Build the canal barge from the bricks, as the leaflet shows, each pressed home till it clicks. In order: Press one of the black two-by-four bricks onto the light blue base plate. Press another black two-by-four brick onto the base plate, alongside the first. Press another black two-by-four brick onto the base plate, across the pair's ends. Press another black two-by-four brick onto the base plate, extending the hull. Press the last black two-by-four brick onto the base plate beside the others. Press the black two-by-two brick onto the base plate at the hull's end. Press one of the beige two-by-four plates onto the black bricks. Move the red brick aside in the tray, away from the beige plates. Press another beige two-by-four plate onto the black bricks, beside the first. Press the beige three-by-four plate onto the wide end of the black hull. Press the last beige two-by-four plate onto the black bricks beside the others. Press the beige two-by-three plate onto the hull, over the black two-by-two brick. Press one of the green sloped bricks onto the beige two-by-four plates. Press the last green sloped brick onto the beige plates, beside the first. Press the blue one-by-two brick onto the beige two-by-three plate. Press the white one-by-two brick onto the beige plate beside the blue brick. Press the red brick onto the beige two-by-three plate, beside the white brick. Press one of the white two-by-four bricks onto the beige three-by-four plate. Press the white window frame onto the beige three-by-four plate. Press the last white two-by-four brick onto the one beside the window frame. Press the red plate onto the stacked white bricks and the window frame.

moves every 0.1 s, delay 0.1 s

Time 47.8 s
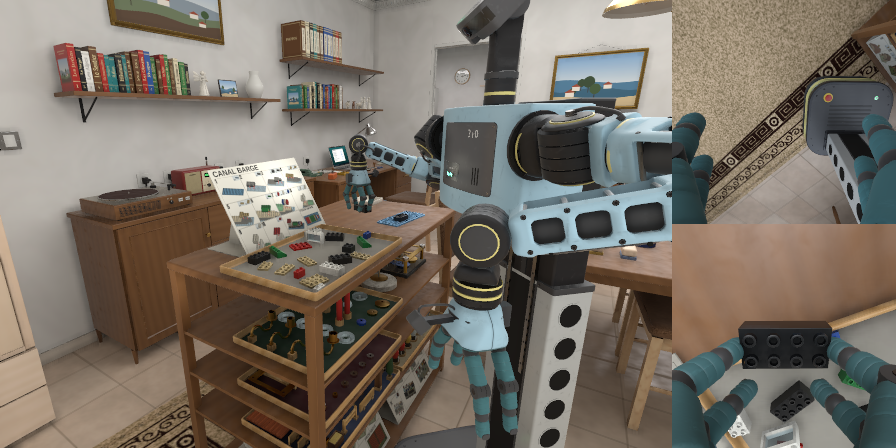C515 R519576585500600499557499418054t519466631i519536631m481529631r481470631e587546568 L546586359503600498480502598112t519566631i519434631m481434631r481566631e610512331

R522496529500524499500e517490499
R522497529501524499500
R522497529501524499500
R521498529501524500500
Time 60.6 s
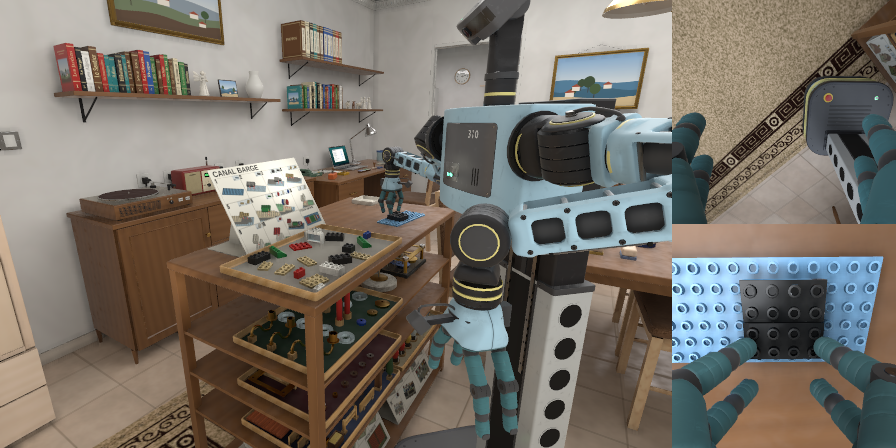C515 R555591633499600500435499424040t518473631i519529632m481528631r481472631e594546566 L546586359503600498480502598112t519566631i519434631m481434631r481566631e610512331

Rt500505500i500494500m500495500r500506500
Rt500503500i500494500m500495500r500506500
Rt500500499i500498499m500495500r500506500
Rm500495500r500506500
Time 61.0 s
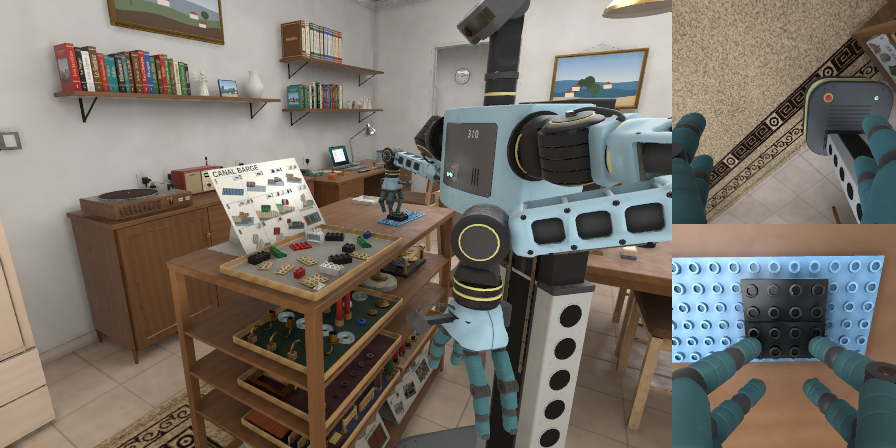C515 R555591633499600500435499424035t518475632i519526632m481523631r481478631e594546566 L546586359503600498480502598112t519566631i519434631m481434631r481566631e610512331

Rm500495500r500506500
Rm500495500r500506500
Rt500500501i500499500m500495500r500506500
Rm500495500r500506500
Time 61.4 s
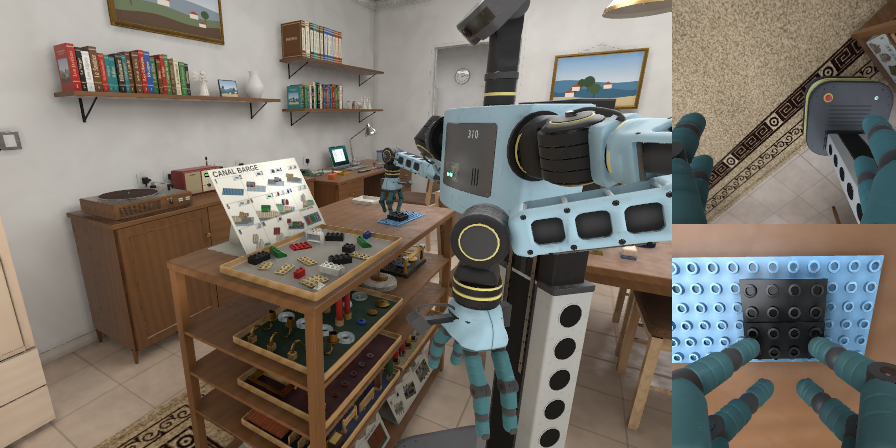C515 R555591633499600500435499424035t518475631i519526631m481517631r481485631e594546566 L546586359503600498480502598112t519566631i519434631m481434631r481566631e610512331

Rm500495500r500506500
Rm500495500r500506500
R499502498m500495500r500506500
R499504498m500495500r500505500
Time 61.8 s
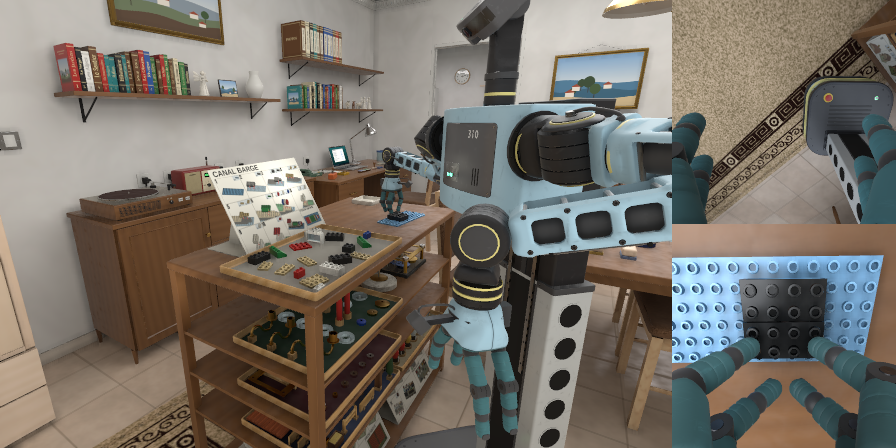C515 R555591633499600500435499424035t518475632i519526631m481511631r481491631e594546566 L546586359503600498480502598112t519566631i519434631m481434631r481566631e610512331

R499507498m500495500
R499509498t500502500r500501500
R499511498t500511497i500485496m500487494r500513493
R500512499t500520493i500473489m500476485r500525484
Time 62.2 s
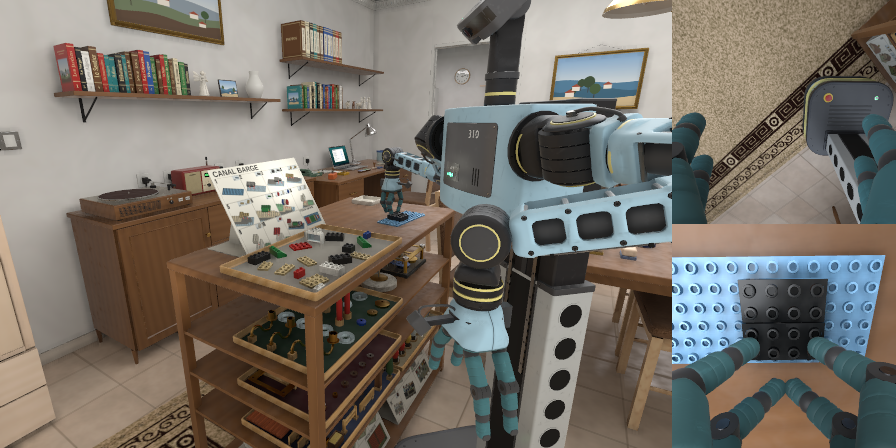C515 R555592633499600500435499424035t518474632i519525631m481508632r481494632e593546566 L546586359503600498480502598112t519566631i519434631m481434631r481566631e609512331

R500513499t500526489i500464483m500469477r500532476
Rm500470478r500531477
R499513498m500471479
R499513498
